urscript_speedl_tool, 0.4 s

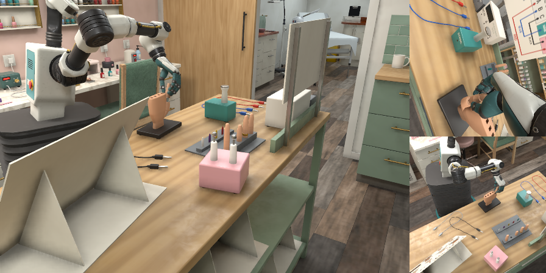R -149 358 1367, -17 93 -33, 99 16 -6, 13, tips 15 32 124, 21 61 125, 4 61 125, -12 55 122, -28 57 109. Base. Camera 503, 0 38 93, 100 -1 0

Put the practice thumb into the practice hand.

speedl(in_tool([-0.001, 0.002, 0.027, 0.00, 0.00, 0.00]), a=5)
rq_move(254)
set_thumb([0.000, 0.000, 0.000])
set_index([0.000, 0.000, 0.000])
set_middle([0.000, 0.000, 0.000])
set_ring([0.000, 0.000, 0.000])
set_little([0.000, 0.000, 0.000])
set_base([0.000, 0.000, 0.000])
